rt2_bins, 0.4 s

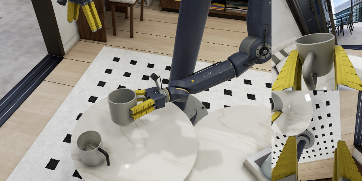R 558 -161 904, 0 0 -100, 20 -98 0, 110. L 611 158 701, 93 -37 0, -36 -91 -22, 98. Camera 974 606 1325, -50 -53 -68, -74 68 1

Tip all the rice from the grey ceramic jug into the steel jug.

0 128 128 128 128 128 128 0 106 117 108 108 136 116 49
